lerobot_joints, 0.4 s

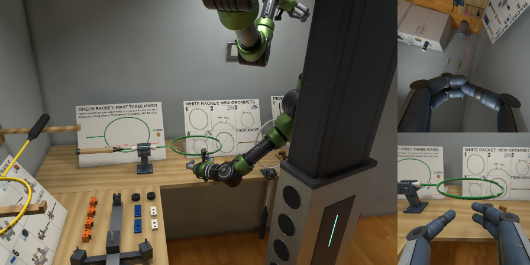R joints -71 11 38 -109 -49 -133, 417 99 910, 92 -30 -24, -28 -95 10, 29, tips 0 -24 145, 12 22 146, -12 22 146. L joints -52 52 84 10 -77 -114, 449 -434 1475, -29 -79 -54, 96 -25 -14, 0, tips 0 5 128, 12 -5 130, -12 -4 130. Torso joints 845. Base. Camera -555 660 1561, 79 -45 -42, -49 -87 3
{"right_j1.pos": -71.2, "right_j2.pos": 10.5, "right_j3.pos": 38.0, "right_j4.pos": -108.9, "right_j5.pos": -49.4, "right_j6.pos": -132.6, "right_grip.pos": 23, "right_thumb_x.pos": 0.0, "right_thumb_y.pos": -23.6, "right_thumb_z.pos": 145.5, "right_index_x.pos": 11.5, "right_index_y.pos": 22.3, "right_index_z.pos": 146.4, "right_middle_x.pos": -11.5, "right_middle_y.pos": 22.3, "right_middle_z.pos": 146.4, "left_j1.pos": -51.7, "left_j2.pos": 52.3, "left_j3.pos": 83.6, "left_j4.pos": 9.7, "left_j5.pos": -76.7, "left_j6.pos": -114.4, "left_grip.pos": 0, "left_thumb_x.pos": 0.0, "left_thumb_y.pos": 4.6, "left_thumb_z.pos": 128.3, "left_index_x.pos": 11.5, "left_index_y.pos": -4.7, "left_index_z.pos": 130.1, "left_middle_x.pos": -11.5, "left_middle_y.pos": -4.3, "left_middle_z.pos": 130.2, "t1.pos": 844.8, "forward.pos": 0.0, "left.pos": 0.0, "turn_left.pos": 0.0}

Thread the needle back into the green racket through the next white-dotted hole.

{"right_j1.pos": -71.2, "right_j2.pos": 10.5, "right_j3.pos": 38.0, "right_j4.pos": -108.9, "right_j5.pos": -49.4, "right_j6.pos": -132.6, "right_grip.pos": 23, "right_thumb_x.pos": 0.0, "right_thumb_y.pos": -23.6, "right_thumb_z.pos": 145.7, "right_index_x.pos": 11.5, "right_index_y.pos": 22.1, "right_index_z.pos": 146.7, "right_middle_x.pos": -11.5, "right_middle_y.pos": 22.1, "right_middle_z.pos": 146.7, "left_j1.pos": -51.7, "left_j2.pos": 52.4, "left_j3.pos": 83.6, "left_j4.pos": 9.7, "left_j5.pos": -76.8, "left_j6.pos": -114.4, "left_grip.pos": 0, "left_thumb_x.pos": 0.0, "left_thumb_y.pos": 2.5, "left_thumb_z.pos": 127.2, "left_index_x.pos": 11.5, "left_index_y.pos": -2.8, "left_index_z.pos": 128.6, "left_middle_x.pos": -11.5, "left_middle_y.pos": -2.6, "left_middle_z.pos": 128.7, "t1.pos": 844.9, "forward.pos": -0.1, "left.pos": 0.0, "turn_left.pos": 0.0}
